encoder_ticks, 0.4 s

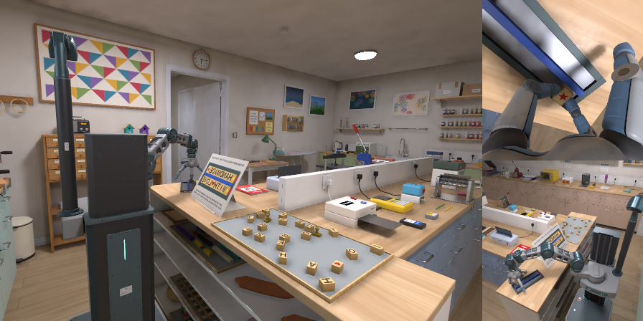R joints 75 -18 50 60 -1 71 -33, 376 -585 47, 0 0 -100, 91 -41 0, 21, tips 0 -19 158, 113 0 146, 0 20 157, -113 0 146. Torso joints 576. Base. Camera -1218 196 417, 78 -61 -13, -61 -79 3
2901,1849,2613,2728,2041,2851,1678,21,0,-19,158,113,0,146,0,20,157,-113,0,146,576,0,0,2048

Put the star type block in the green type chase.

2922,1821,2630,2720,2041,2842,1684,6,0,-17,157,113,0,146,0,16,155,-114,0,146,576,0,0,2048
